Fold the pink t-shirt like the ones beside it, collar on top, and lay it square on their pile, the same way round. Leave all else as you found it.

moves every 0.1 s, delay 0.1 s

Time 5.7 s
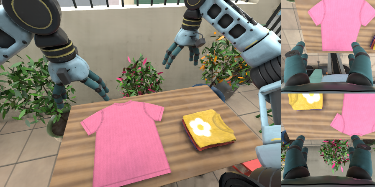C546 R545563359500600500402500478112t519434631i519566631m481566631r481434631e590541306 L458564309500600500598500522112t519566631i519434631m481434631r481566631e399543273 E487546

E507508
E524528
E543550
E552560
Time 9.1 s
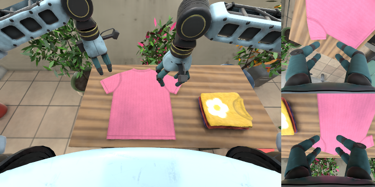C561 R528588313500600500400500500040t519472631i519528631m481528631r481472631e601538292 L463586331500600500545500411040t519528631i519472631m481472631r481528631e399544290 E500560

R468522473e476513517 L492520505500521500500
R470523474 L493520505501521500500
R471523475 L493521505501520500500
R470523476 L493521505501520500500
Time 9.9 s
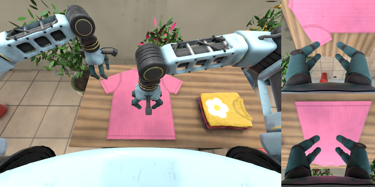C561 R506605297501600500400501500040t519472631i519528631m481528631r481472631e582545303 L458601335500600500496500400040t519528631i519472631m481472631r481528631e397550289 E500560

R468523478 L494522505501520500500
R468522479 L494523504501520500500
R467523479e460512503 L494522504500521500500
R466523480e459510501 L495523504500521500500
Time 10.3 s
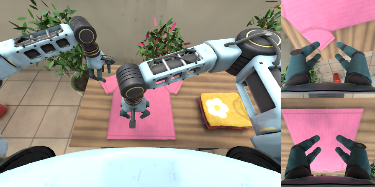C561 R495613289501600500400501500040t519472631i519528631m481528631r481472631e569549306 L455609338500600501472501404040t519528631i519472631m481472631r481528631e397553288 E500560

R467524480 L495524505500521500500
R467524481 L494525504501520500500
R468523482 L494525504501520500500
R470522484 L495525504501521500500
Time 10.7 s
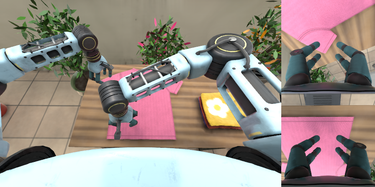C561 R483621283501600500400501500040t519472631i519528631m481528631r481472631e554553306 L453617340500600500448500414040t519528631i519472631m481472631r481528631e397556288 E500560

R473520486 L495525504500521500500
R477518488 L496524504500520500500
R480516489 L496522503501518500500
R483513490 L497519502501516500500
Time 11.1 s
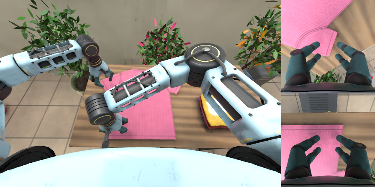C561 R473629278501600500400501500040t519472631i519528631m481528631r481472631e543558303 L451627341501600500429500430040t519528631i519472631m481472631r481528631e398560288 E500560

R485511491 L497516501501514500500
R488508493 L498512501500511501500
R491506494 L499509501500508501500
R495504496
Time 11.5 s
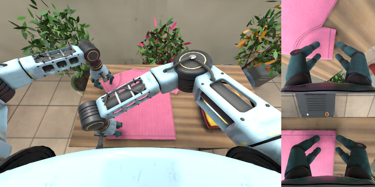C561 R467633275500600500400500500040t519472631i519528631m481528631r481472631e537561301 L450633342501600500417501444040t519528631i519472631m481472631r481528631e398562288 E500560

L500502499
hold
hold
R501499499
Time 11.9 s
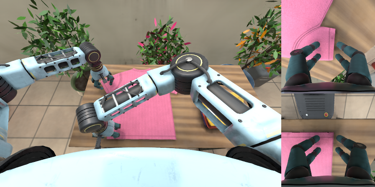C561 R465634274500600500400500500040t519472631i519528631m481528631r481472631e535562300 L449634343500600500415500447040t519528631i519472631m481472631r481528631e399562288 E500560

hold
hold
L501498499
R502499498 L502498498
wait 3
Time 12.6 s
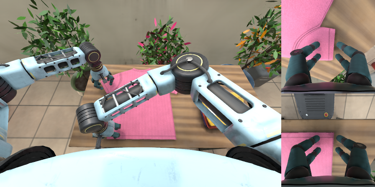C561 R466634274500600500400500500040t519472631i519528631m481528631r481472631e536562300 L449634342500600500415500447040t519528631i519472631m481472631r481528631e399562288 E500560

L501500499
R501505500 L501504499
R501510500 L501508499
R501514500 L501512499
R501514500 L500512500501501500500
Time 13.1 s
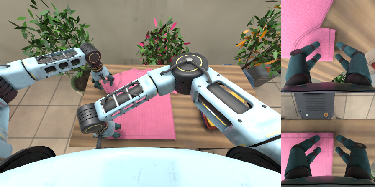C561 R466635274500600500400500500040t519472631i519528631m481528631r481472631e536562300 L449635342500600500415500447040t519528631i519472631m481472631r481528631e399563288 E500560

R501510500 L500510500
R502506500 L501506499
R501504500 L501504498
hold
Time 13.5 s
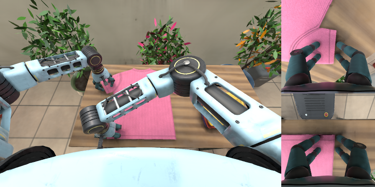C561 R466639274500600500400500500040t519472631i519528631m481528631r481472631e535564300 L449638343500600501415501447040t519528631i519472631m481472631r481528631e399564288 E500560

R501503500 L500503499
R501502500t500499501 L500502499i500499500m500499500
hold
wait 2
R501501500
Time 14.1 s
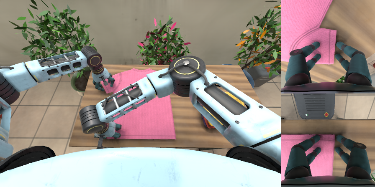C561 R466639274501600500400501500040t519472631i519528631m481528631r481472631e535564300 L449639343501600501415501447040t519528631i519472631m481472631r481528631e399564288 E500560

hold
Li500499501
Rr500500501 Lt500500499m500499501
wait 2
R502502500t500503500i500496500m500496500r500504500 Lt500497500i500503500m500503500r500496499
R504503500500499498500t500505500i500495500m500495500r500505500 L502503500501499498500t500496501i500505500m500505500r500494500
R506504502501499494500t500502499i500497499m500497499r500504499 L503504501502499495500t500496501r500495500
R505503502501500494500t500511497i500484495m500484495r500517495 L502504500502499495500i500504499m500504499r500496499
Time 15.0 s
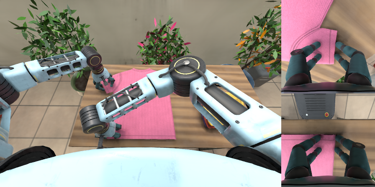C561 R466639274502600500400502500033t519475631i519525631m481525631r481475631e535564300 L450639343502600502415503447034t519525631i519475631m481475631r481524631e399564288 E500560

R504502502t500518494i500473490m500473490r500527490 L502503500t500489497i500516495m500517495r500484495
Rt500517494i500474489m500474489r500526489 Lt500481493i500526489m500527489r500474489
Rt500510497i500486495m500486495r500514495 Lt500483494i500522491m500522491r500478491
Rt500502501i500498501m500495500r500505500 Lt500492498i500509497m500509497r500490497
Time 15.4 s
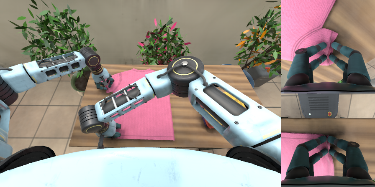C561 R468639275506600500400506500000t519489627i519506625m481508626r481492626e534564299 L450639343506600503416506447003t519512627i519493625m481492626r481508626e398565287 E500560

Rt500499502i500502503m500500501r500500501 Lt500500502i500499503m500503501r500497501
Rt500499502i500503503m500501502r500499502 Lt500502503i500496504m500499502r500501502
Rt500499502i500504503m500502502r500498502 Li500495503m500499502r500502502
R502501499t500499501 L501501499m500499501
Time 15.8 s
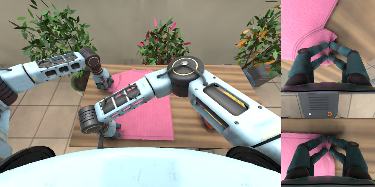C561 R468639275506600501400506500004t519488629i519508628m481510628r481491628e534564299 L450639343506600504416507447002t519511628i519493627m481491628r481509628e398565287 E500560

R503503497499500499500t500498501i500504501m500503501r500497501 L503502500t500503502i500496502m500497502r500503502
R504504496t500496502i500506502m500505502r500494502 L504503501t500505502i500494502m500493502r500506502
R504503497t500495502i500506502m500506502r500493502 Lt500505502i500493502m500492502r500507502
Rt500495502i500506502m500506502r500493502 L502503500t500505502i500493502m500493502r500507502
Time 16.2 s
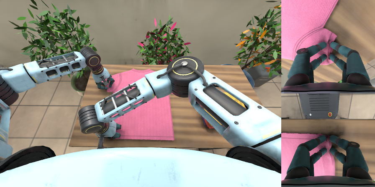C561 R468639274507600500400507500009t519487630i519512629m481512629r481488630e534564299 L451639344506600504416507447010t518513629i519488629m481488629r481512629e398565287 E500560

R502503499t500495501i500506502m500507502r500493502 L501503499501500499500t500505502i500495502m500494502r500507502
Rt500495501i500506502m500507502 Li500496502m500495502r500507502
Ri500507502m500507502r500495501 Lt500505502r500507502
Rt500497501i500507502m500507502 L500504499500500500500m500497501r500507502
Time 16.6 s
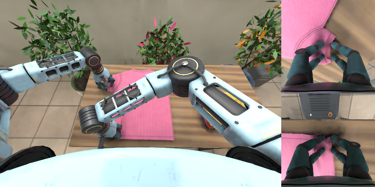C561 R468639274507600500400507500015t519483631i519514630m481514630r481484631e534564299 L451639344507600504416508447016t518515630i519482631m481483631r481515630e398565287 E500560

Ri500508502m500508502r500496501 Lt500505502
Rm500508503 Lt500505502
Rr500498501 Lt501506502r500506502
Rt500504500i500500502m500500502r500504500 Lt500498501i500505500m500505500r500499501
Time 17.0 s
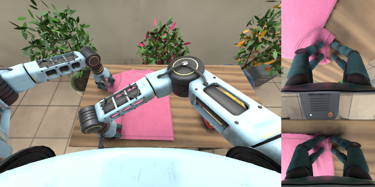C561 R468639274507600500400507500018t519482631i519516630m481515630r481481631e534564299 L451639344506600504416508447018t518516631i519482632m481481632r481516630e398565288 E500560

Rt500505500i500498501m500498501r500505500 Lt500497501i500506500m500506500r500497501
R500503500t500506500i500497501m500497501r500506500 L500503498t500496500i500506499m500506499r500496500
Rt500506500i500496501m500496501r500506500 Lt500495500i500506499m500506499r500496500
R502502500t500506499i500496500m500496500r500506499 L501502499t500495500i500506499m500506499r500496500
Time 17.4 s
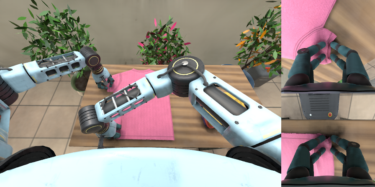C561 R468639274507600500400507500011t519487631i519514631m481513631r481486631e534564300 L451639344506600504416507447009t518513631i519487631m481486631r481513631e398565288 E500560

Rt500506500i500495500m500495500r500506500 Lt500496500i500505500m500505500r500496500
Rt500506500i500494500m500495500r500505500 Lt500496500i500504500m500504500r500496500
Rt500505500m500495500r500505500 L501501500t500495500i500505500m500504500r500496500
R501502499t500501500i500494500m500494500r500506500 Li500505500m500505500r500496500
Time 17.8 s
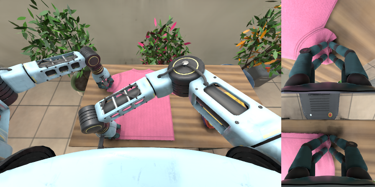C561 R468639274507600499400507500003t519492632i519511632m481509631r481491631e534564299 L451639344506600504416508447001t518508631i519491631m481491631r481510631e398565287 E500560

Rt500501499i500492499m500493499r500506499 Lt500499500i500506500m500505500r500495500
Ri500492499m500492499r500503499 Li500502499m500506500r500495500
Ri500491498m500497498 Lm500507499r500493499
Rt500509496i500488494m500488494r500512494 Lt500496498i500505498m500504498r500496498
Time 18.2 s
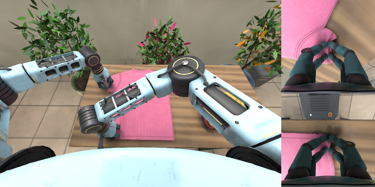C561 R468638274507600500400507500002t519490632i519508633m481508633r481491633e534564299 L451638344507600504416508447001t518509632i519492632m481493633r481509632e398565287 E500560

R502503500t500517492i500477487m500477487r500525487 L501503499t500488494i500518491m500517491r500483491
Rt500524486i500467477m500466477r500534477 L501502499t500481490i500529483m500528482r500472483
R502501500500500501500t500525486i500466476m500465476r500535476 L502499499499502501500t500476486i500535476m500534476r500466476
R502499500500500502500 L503495499498503502500
R503497500500500503500 L506489499498505503500r500467477
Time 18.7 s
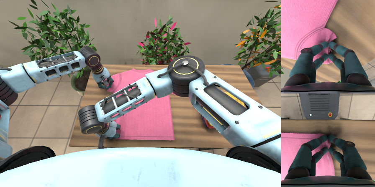C561 R468638274507600500400507500000t519491632i519507632m481507632r481492632e534564299 L451638344506600504415507448000t518508632i519493632m481494632r481508632e398565287 E500560

R504494499500500504500 L510483499498507503500
R506491499500500505500 L513477500498509504500
R507489499500500506500 L516474500497511505500
R507489500500500506500 L518472500497512506500
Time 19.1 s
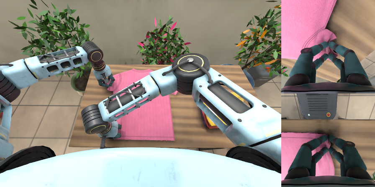C561 R470636274502600500400502500000t519491632i519507632m481507632r481492632e537563300 L454632343502600501411503455000t519508632i519493632m481494632r481508632e400563289 E500560

R508489499500500506500 L520473499497512507500
R509490499500500506500 L522473499498512507500
R511491499500501506500 L525474499498512507500
R511492499500500507500 L527476499498513506500
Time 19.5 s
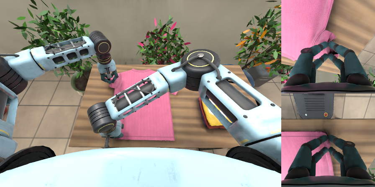C561 R472633274495600500400495500000t519491632i519507632m481507632r481492632e543561303 L460624343495600498406495467000t519508632i519493632m481494632r481508632e406560294 E500560

R511492499500500507500 L528478499498513506500e527486516
R511493500500500507500 L529481499498513507500e531488516
R511493499500500506500 L530482499499512507500
R512494499500500506500 L531484499499512507500
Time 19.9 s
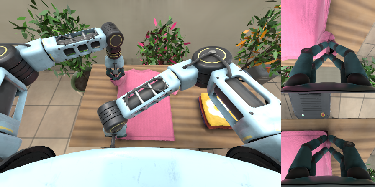C561 R475630274486599500401486500000t519491632i519507632m481507632r481492632e550560304 L470616344486599497402486484000t519508632i519493632m481494632r481507632e415556300 E500560

R512495499500500506500 L530487499500512506500
R511498500500500507500 L531494499500513506500
R511500499500500506500 L529501499500512506500
R508501498500500504500 L521503499500509505500
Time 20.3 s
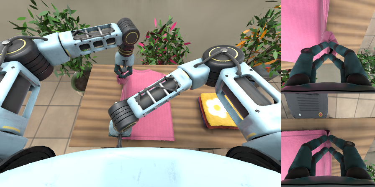C561 R479629274478598500402478500000t519491632i519507632m481507632r481492632e558560305 L480612344479598499402478499000t519508631i519493632m481494632r481507632e426553304 E500560

R504501499500500502500
L503500498
R499500499
hold
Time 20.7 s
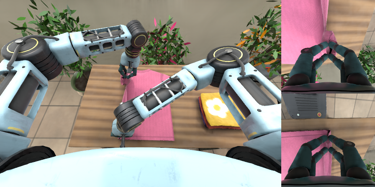C561 R480629274475597500403475500000t519491632i519507632m481507632r481492632e561561305 L484613344475597500403475504000t519508631i519493632m481494632r481507632e432554305 E500560

hold
hold
hold
hold
R504500499500500503500 L509503499501504502500
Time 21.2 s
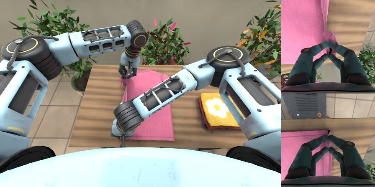C561 R480629274475597500403475500000t519491632i519507632m481507632r481492632e561561305 L484613343475597500403475504000t519508631i519493632m481494632r481507632e432554305 E500560

R507499499500500505500 L518507499501508504500
R510501499500500507500 L526512499502511505500
R510503498500500507500 L528515499502512506500
R510506498500500507500 L527518498502513506500
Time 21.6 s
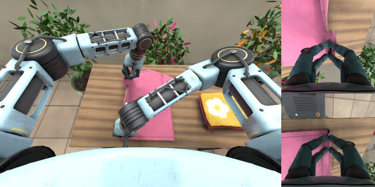C561 R482629274471596500404471500000t519491632i519507632m481507632r481492632e566561305 L489615344472596503405472511000t519508632i519493632m481494632r481507632e438554306 E500560

R508507498500500507500e520502497 L526520498502513507500
R509509499500500507500e521505495 L523522498502513507500
R508509499500500507500e520505495 L522524498502513506500
R508509499500500506500e520508494 L520525499503513506500
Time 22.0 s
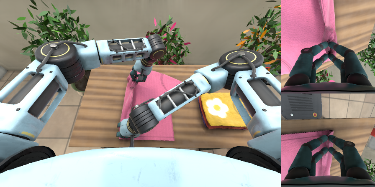C561 R484631274463593500407463500000t519492631i519508632m481507632r481492632e573562304 L497622344465593509410464525000t519508631i519493632m481494632r481507632e449557305 E500560

R506509499500500506500 L518525498503512505500
R505508499500500505500 L514522499503511505500
R504507499500500505500 L511519499502509504500
R503505499 L507515499502507503500
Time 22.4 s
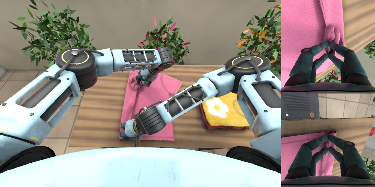C561 R487634274456590500410456500000t518492631i519508632m481508632r481492632e579565302 L504630344460590517417457536000t519508631i519493632m481494632r481507632e458561303 E500560

R502504499500500503500 L505511499502505502500
hold
hold
Rt500521488
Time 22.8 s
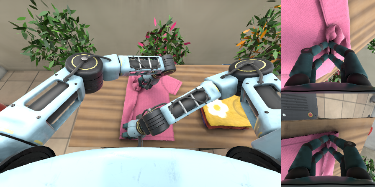C561 R488636274453588500412453501000t519494630i519509633m481507632r481492632e582567300 L506635344459589521421453541000t519508631i519493632m481494632r481507632e462564302 E500560

Li500534477
hold
hold
Ri500463475
R498500499t500519489 L499500499
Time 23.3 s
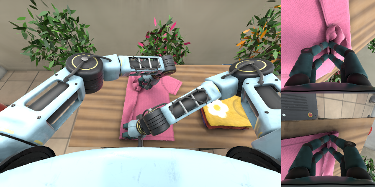C561 R488636274453588500412453500000t519496630i519510633m481507632r481492632e582567300 L506635344459589522421453541000t519508631i519493632m481494632r481507632e462564302 E500560

L498500499
hold
hold
R499500499
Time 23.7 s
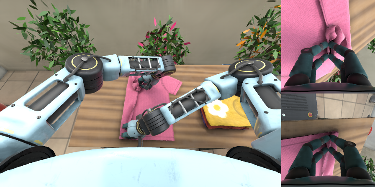C561 R487636274453588500412453500000t519497629i519510633m481507632r481492632e582567300 L506635344459589522421453541000t519508631i519493632m481494632r481507632e462564302 E500560

hold
hold
hold
hold
hold
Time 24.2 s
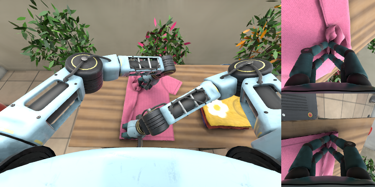C561 R487636274452588500412452500000t518497629i519510633m481507632r481492632e582567301 L506635344459589522421453541000t519508631i519493632m481494632r481507632e462564302 E500560

hold
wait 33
R502499499
R504499499
R507499499
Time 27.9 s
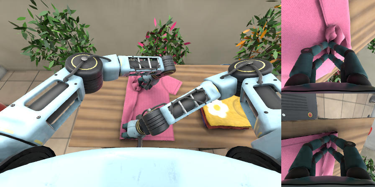C561 R487636274453588500412453500000t518497629i519510633m481507632r481491632e582567300 L506635344459589522421453541000t519508631i519493632m481494632r481507632e462564302 E500560

R508500499
R508500499
R507501499
hold
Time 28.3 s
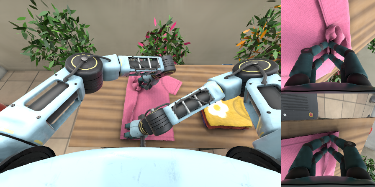C561 R490636274452588500412452500000t518497629i519510633m481507632r481491632e585566300 L505635344459589522421453541000t519508631i519493632m481494632r481507632e462564302 E500560

hold
hold
hold
R501499499i500464476 L501499498m500532477
